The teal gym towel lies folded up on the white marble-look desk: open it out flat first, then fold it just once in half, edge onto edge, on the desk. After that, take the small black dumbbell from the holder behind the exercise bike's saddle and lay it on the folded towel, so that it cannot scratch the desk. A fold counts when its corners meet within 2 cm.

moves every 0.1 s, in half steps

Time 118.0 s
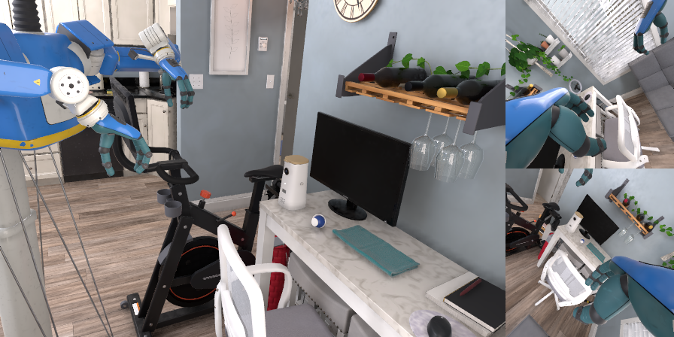C520 R428580451500600500584500554046t515517625i521577625m504578625e344519390 L441557538507600495420509560046t515484624i521423625m504423625e416534636

B434473502
B435473502
B438474501
B440475501
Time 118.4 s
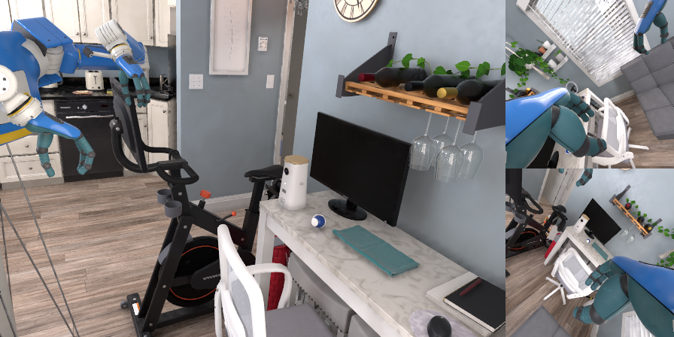C520 R398579443500600500584500555046t515517625i521577625m504578625e316519382 L411557530507600495420509559046t515484624i521423625m504423625e386534629

B445477501
B450479501
B456482501
B463485501
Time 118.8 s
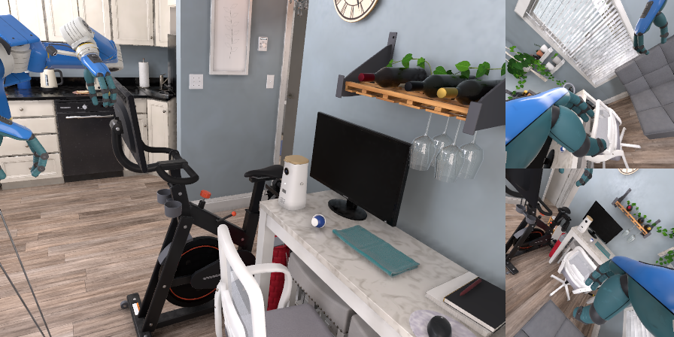C520 R377579437500600501584499555046t515517625i521577625m504578625e294519376 L390557523507600495420509559046t515484624i521423625m504423625e363534622

B470488501
B478491500
B487494500
hold
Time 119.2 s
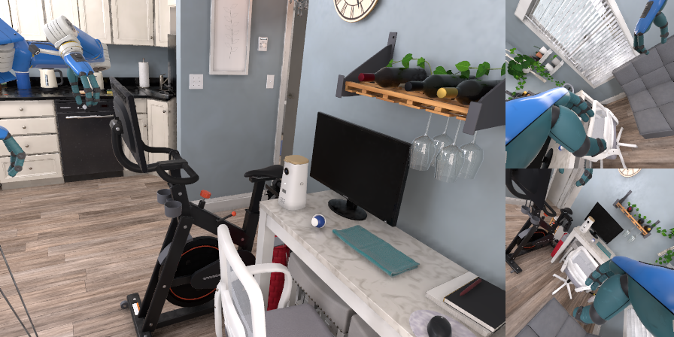C520 R368579435501600500583499555046t515517625i521577625m504578625e284520373 L380556522508600495420509559046t515484624i521423625m504423625e353534620

B499502500
B498506501
B496509501
B494512502
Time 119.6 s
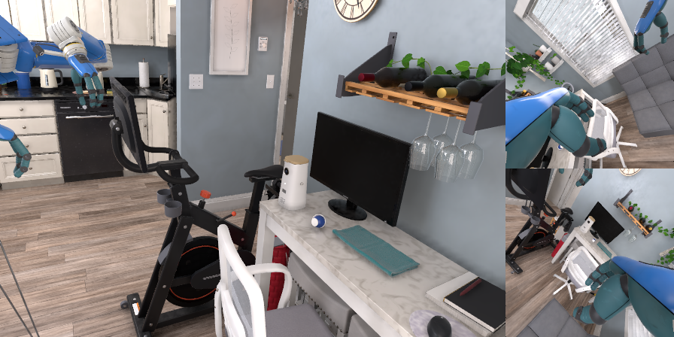C520 R370580437500600501583500555046t515517625i521577625m504578625e283520375 L382557524507600495419508559046t515484624i521423625m504423625e351534622

B492515503
B490519503
B488522503
B487526504
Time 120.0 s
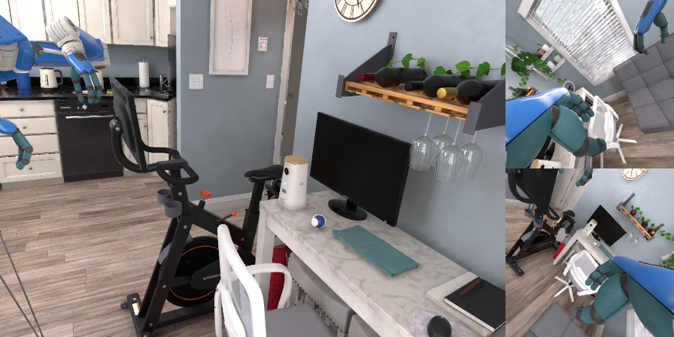C520 R365579448500600501583500556046t515517625i521577625m504578625e281519384 L377557535507600495419509558046t515484624i521423625m504423625e347534631

B485528505
B484532505
B482535505
B481538506
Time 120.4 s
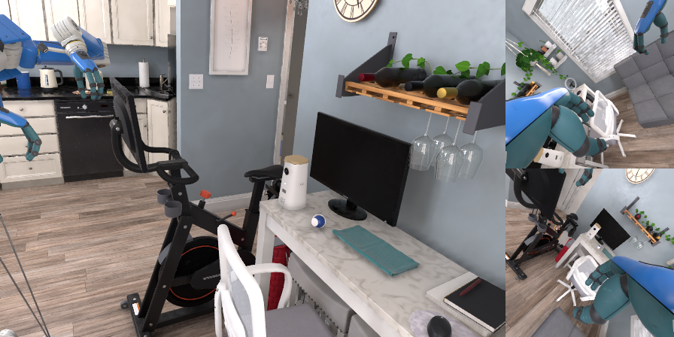C520 R362580464500600501582500557046t515517625i521577625m504578625e277519398 L372557551507600495418508557046t515484624i521423625m504423625e340534646

B478541507
B477544507
B476546507
B474549507
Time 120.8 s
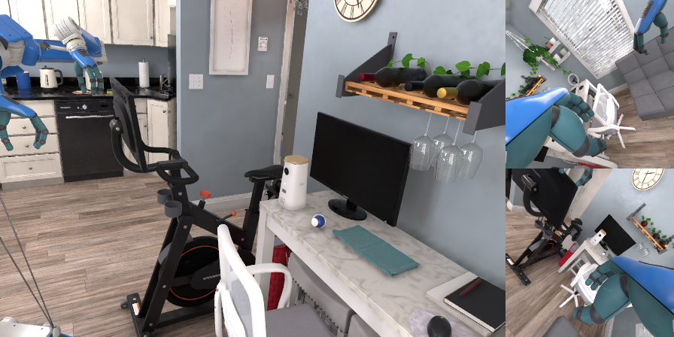C520 R354579486500600500581500559046t515517625i521577625m504578625e272519417 L362557573507600495417509555046t515484624i521423625m504423625e330534667

B473551508
B472554509
B471556509
B470557509
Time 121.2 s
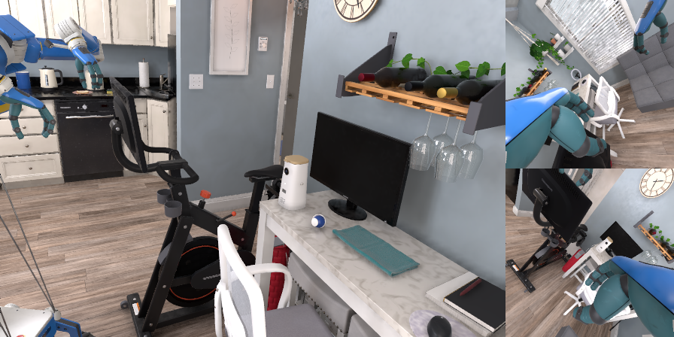C520 R346580513500600501579500561046t515517625i521577625m504578625e265519441 L352557600507600496415509553046t515484624i521423625m504423625e316534693

B469559509
B468561509
B468562510
B466564510
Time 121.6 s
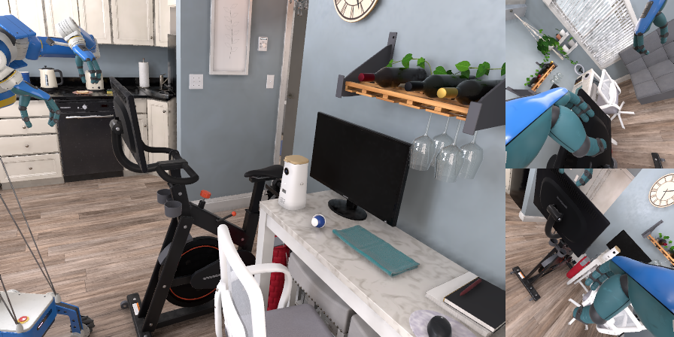C520 R334580543500600500577500563046t515517625i521577625m504578625e256519469 L338557630508600496414509550046t515484624i521423625m504423625e300534721

B466565510
B465567511
B465566511
B465567510
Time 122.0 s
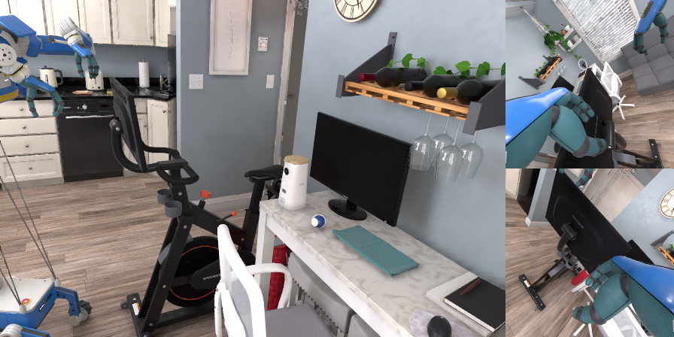C520 R322580575500600500575500566046t515517625i521577625m504578625e246519498 L322557662508600496412509548046t515484624i521423625m504423625e282534751

B464569510
B464569511
B463569511
B464568511
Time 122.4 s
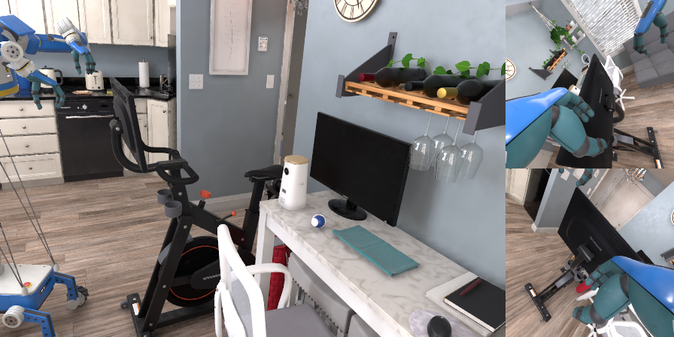C520 R307580607500600500573500568046t515517625i521577625m504578625e234519528 L305557695508600496411509545046t515484624i521423625m504423625e262534783

B464568511
B465568511
B464568511
B465567510
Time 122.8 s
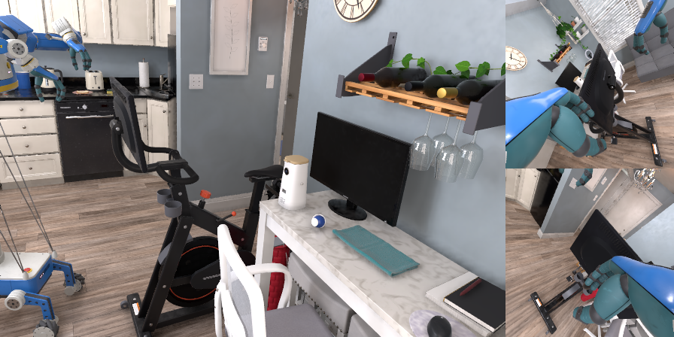C520 R292580639500600500571500570046t515517625i521577625m504578625e221519558 L287557727508600497410509542046t515484624i521423625m504423625e242534813

B465566510
B466565510
B467563510
B468561510
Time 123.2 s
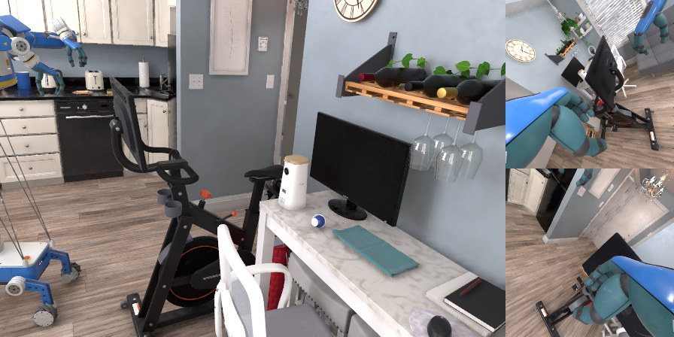C520 R276579669500600500569500573046t515517625i521577625m504578625e208519585 L269557757508600497408509539046t515484624i521423625m504423625e221534841

B468561510
B469559509
B470557509
B471555509
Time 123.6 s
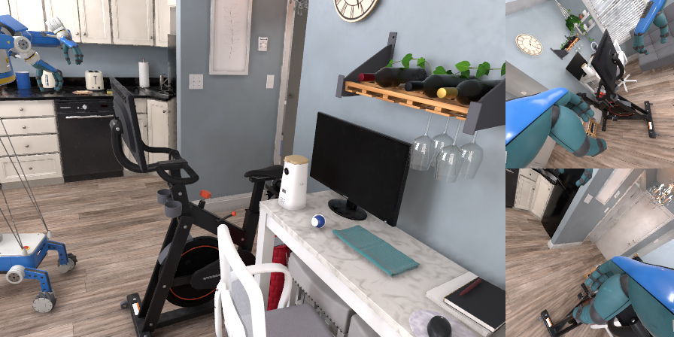C520 R262579696500600500567500574046t515517625i521577625m504578625e196519611 L252557783508600497407509537046t515484624i521423625m504423625e201534867

B472553508
B473551508
B475548508
B477545507
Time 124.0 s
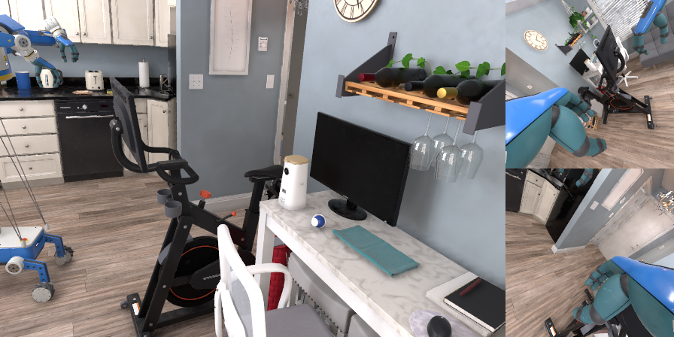C520 R248579719500600500565500576046t515517625i521577625m504578625e184519632 L236557805508600497406509534046t515484624i521423625m504423625e183534888

B478543506
B479540506
B480537506
B482535506
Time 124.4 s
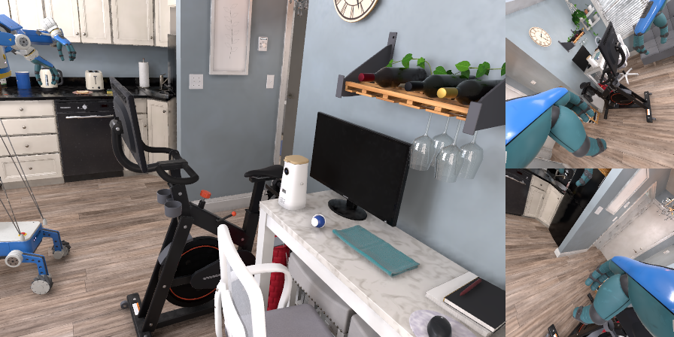C520 R238579736500600500564500577046t515517625i521577625m504578625e175519649 L224557822508600497406509533046t515484624i521423625m504423625e169534905

B484531505
B485528504
B487525504
B489521504
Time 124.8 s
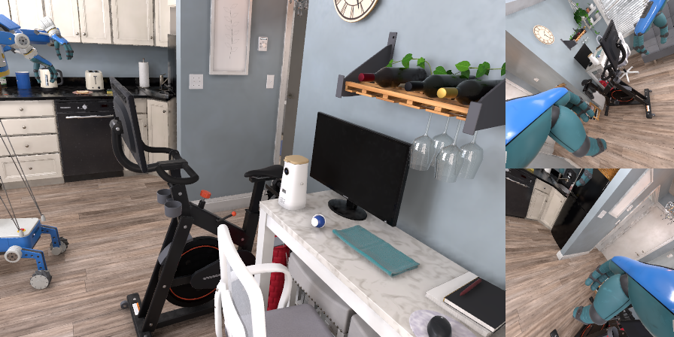C520 R230579748500600500563500578046t515517625i521577625m504578625e168519660 L215557834509600497405509531046t515484624i521423625m504423625e159534916

B491518503
B492515502
B494512502
B496509501
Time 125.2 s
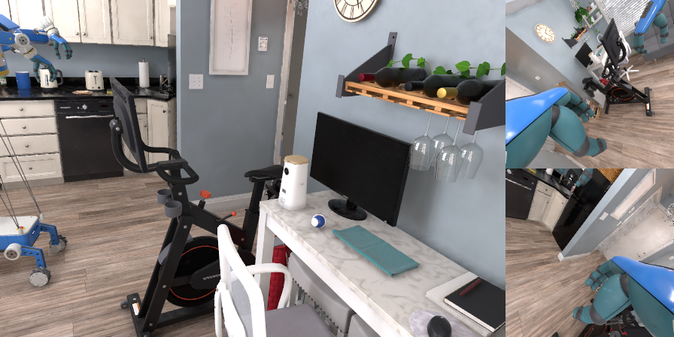C520 R226579754500600500562500578046t515517625i521577625m504578625e164519667 L211557840508600497405509531046t515484624i521423625m504423625e153534923

B498505501
hold
B503500500
B507500499
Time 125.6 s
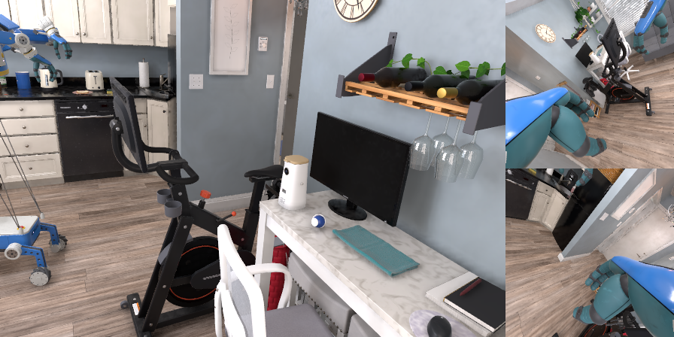C520 R226579755500600500562500578046t515517625i521577625m504578625e164519668 L210557841509600497405509531046t515484624i521423625m504423625e152534924

B511501498
B515502497
B520503497
B524503497
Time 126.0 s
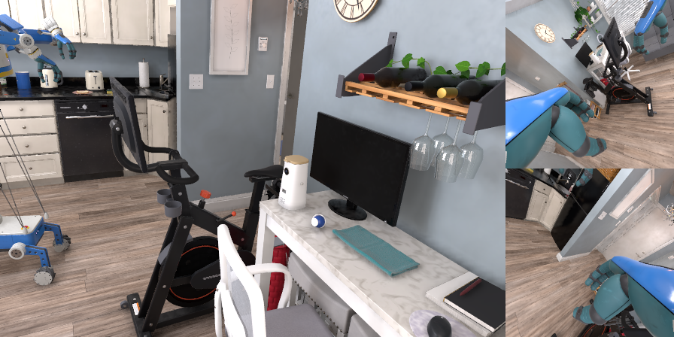C520 R233579755500600501563499578046t515517625i521577625m504578625e169519670 L218557841509600498405509531046t515484624i521423625m504423625e159534926

B527503497
B531504496
B535504495
B539505495
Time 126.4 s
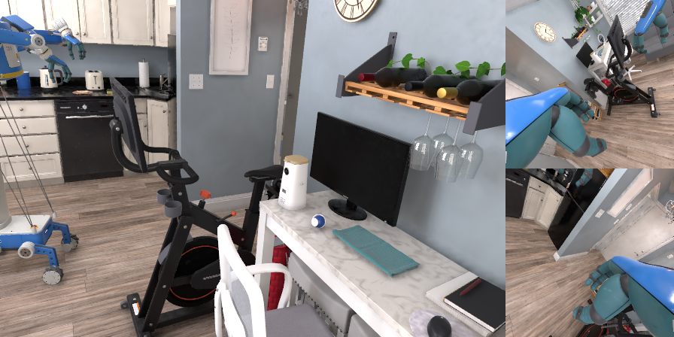C520 R245579759500600500564500577046t515517625i521577625m504578625e180519673 L232557845508600497406509533046t515484624i521423625m504423625e173534929

B542505494
B546505494
B549506494
B552506493
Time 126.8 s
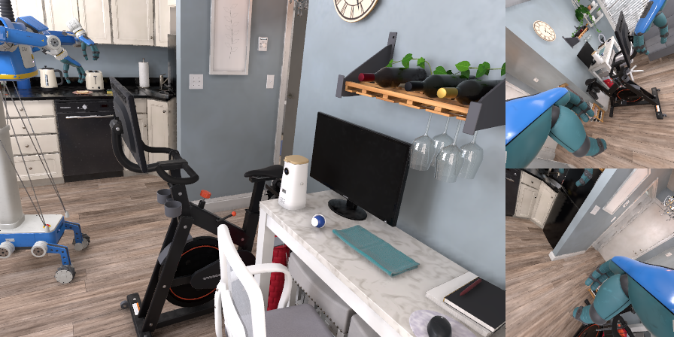C520 R264579762500600500565500576046t515517625i521577625m504578625e196519678 L252557849508600497406509534046t515484624i521423625m504423625e194534934

B555507492
B558507492
B561508492
B564507492
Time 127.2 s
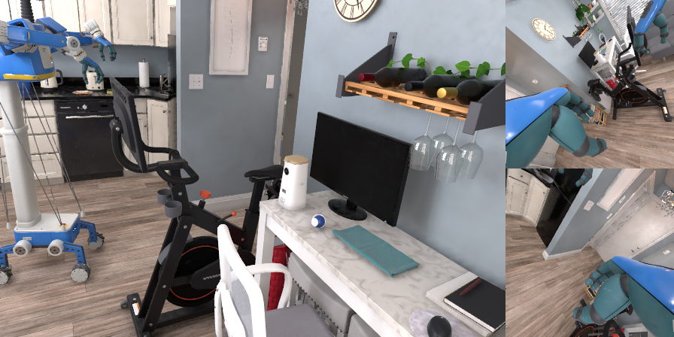C520 R287579767500600500567500574046t515517625i521577625m504578625e217519684 L277557853508600497407509537046t515484624i521423625m504423625e221534940

B565507491
B568508491
B568509491
B571509490
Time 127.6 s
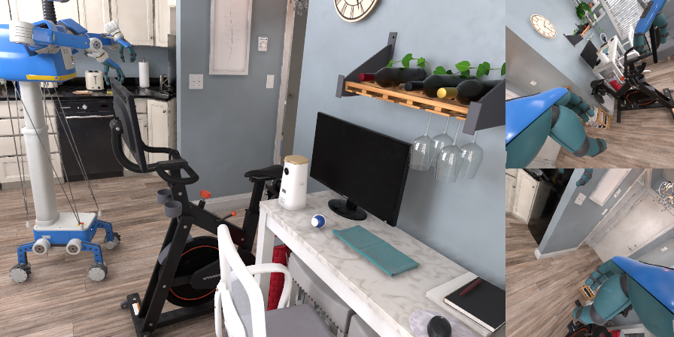C520 R315579771500600500569500573046t515517625i521577625m504578625e241519690 L307557858508600497408509539046t515484624i521423625m504423625e252534946

B573508490
B573508490
B574509490
B575509490
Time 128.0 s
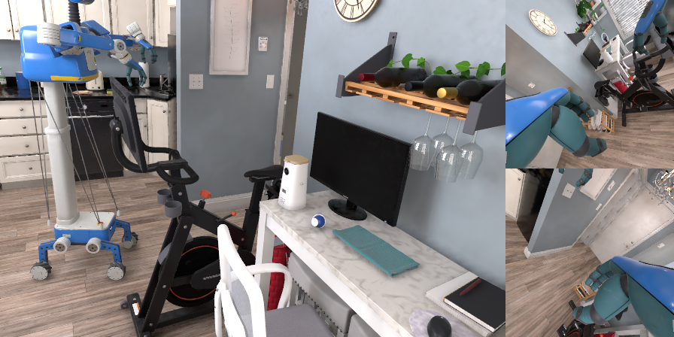C520 R344580775500600500571500570046t515517625i521577625m504578625e268519696 L339557862508600497410509542046t515484624i521423625m504423625e287534951

B577509490
B576509490
B576509490
B577509490
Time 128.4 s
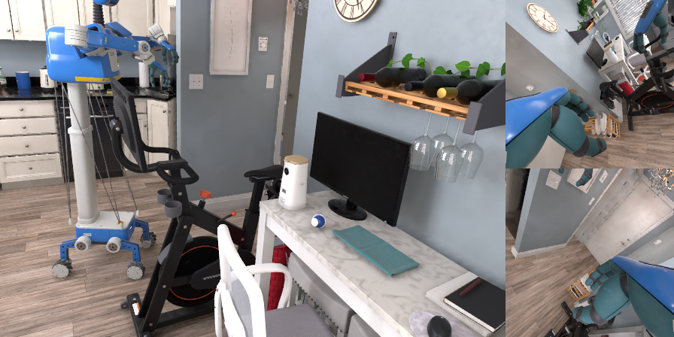C520 R375580778500600500573500568046t515517625i521577625m504578625e297519701 L373557865508600496411509545046t515484624i521423625m504423625e323534956

B575509490
B577509489
B576509490
B573509490
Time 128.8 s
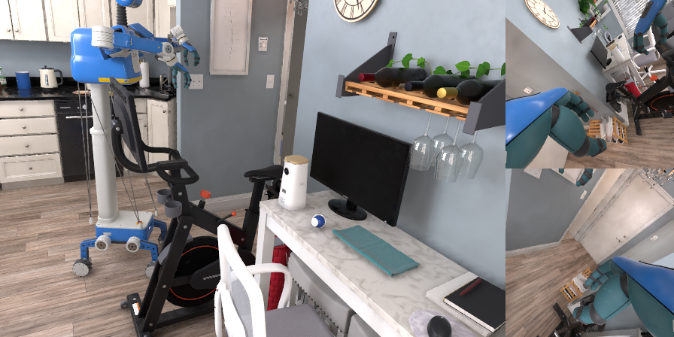C520 R406580780500600500575500566046t515517625i521577625m504578625e325519706 L406557867508600496412509547046t515484624i521423625m504423625e360534959

B572508490
B571508491
B570508491
B568508491
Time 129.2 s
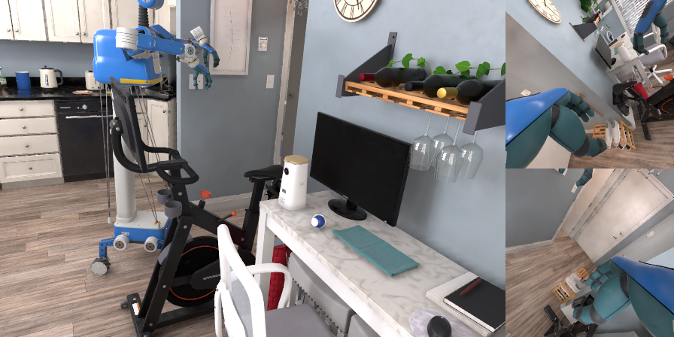C520 R434579781500600500577500564046t515517625i521577625m504578625e352519709 L437557868508600496414509550046t515484624i521423625m504423625e393534962

B565508491
B563508491
B562508492
B557507493
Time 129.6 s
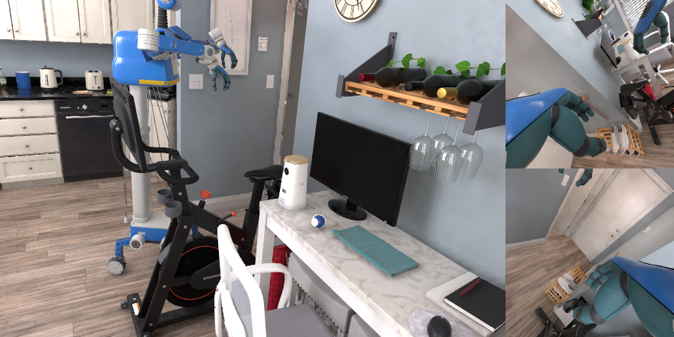C520 R460580781500600500579500562046t515517625i521577625m504578625e376519711 L465557868507600496415509552046t515484624i521423625m504423625e424534963

B556506492
B554506492
B549506494
B545506494
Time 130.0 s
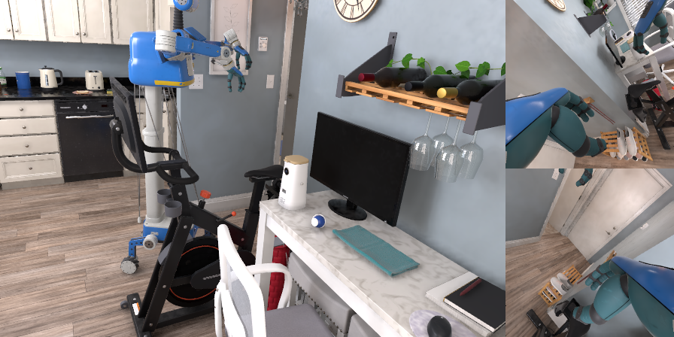C520 R481580781500600500580500560046t515517625i521577625m504578625e396519713 L488557868507600495416509554046t515484624i521423625m504423625e449534963

B543505494
B540505495
B536504495
B532504496
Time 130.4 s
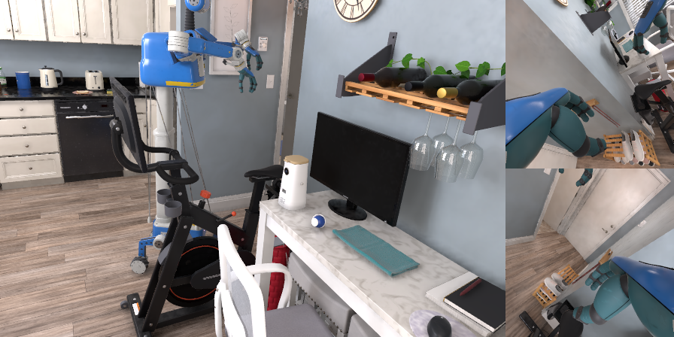C520 R496580780500600500581500559046t515517625i521577625m504578625e411519714 L504557867507600495417509555046t515484624i521423625m504423625e468534963

B528503496
B524503497
B519503497
B516502498
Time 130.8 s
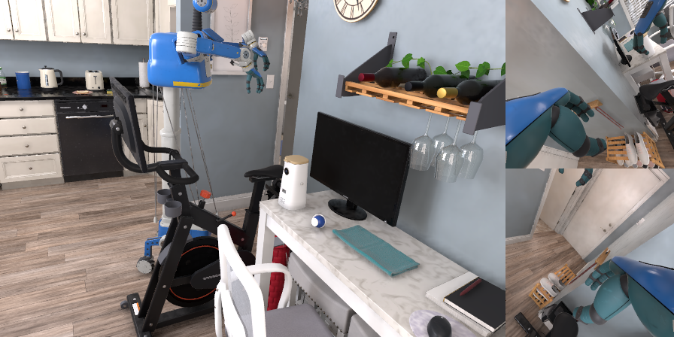C520 R505580779500600500581500558046t515517625i521577625m504578625e420519714 L515557866507600495417509556046t515484624i521423625m504423625e480534963

B512501498
B508501499
hold
hold
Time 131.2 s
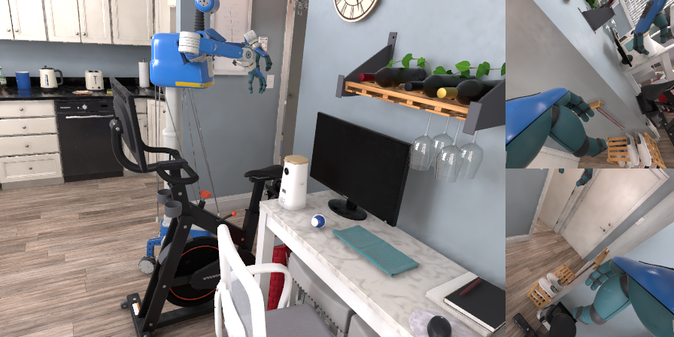C520 R508580779500600500581500558046t515517625i521577625m504578625e423519714 L517557866507600495418509556046t515484624i521423625m504423625e484534963

hold
hold
R496502501 L496502501
R498510501e503518500 L498510501e502514499
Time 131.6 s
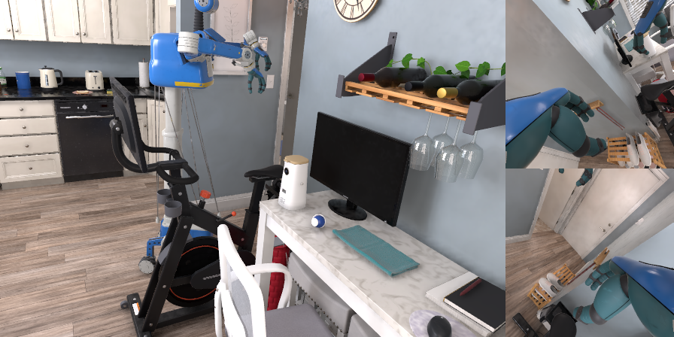C520 R507580779500600500581500558046t515517625i521577625m504578625e423519714 L516557866507600495418509556046t515484624i521423625m504423625e484534963

R501522502e503530500 L501522502e499526498
R500532500e503540500 L501532502e502536499
R498540501e502546499 L498540501e500542500
R497548502e503552498 L496550501e500548500
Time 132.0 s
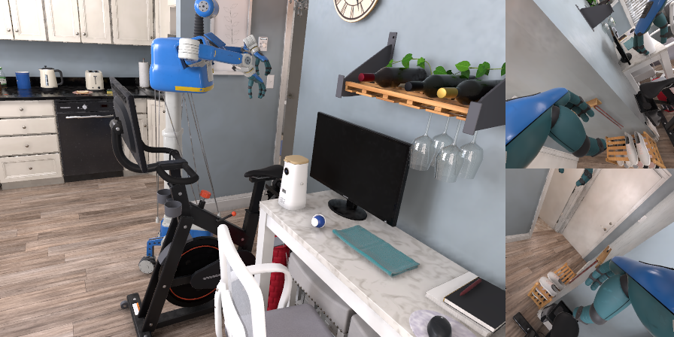C520 R508588779500600500581500558046t515517625i521577625m504578625e423526714 L517566866507600495418509556046t515484624i521423625m504423625e484541963

R495548504e504550499 L496548501e498548501
R496542501e502546499 L497542502e500544500
R496538501e502544499 L497538502e501540502
R498536501e502542499 L497536502e500540500
